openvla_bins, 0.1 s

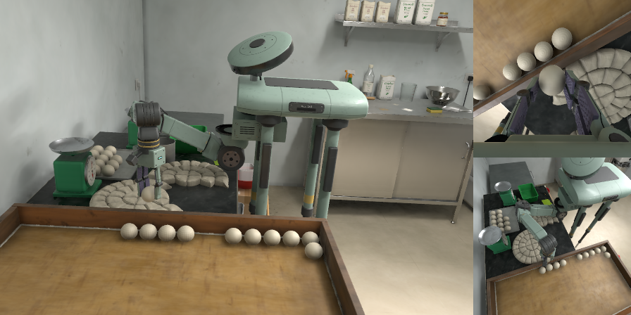R -267 104 1261, -4 93 36, -85 -22 47, 44. Base. Camera 717, 6 -93 -36

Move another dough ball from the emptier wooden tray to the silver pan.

113 121 144 127 145 135 92 128 128 128
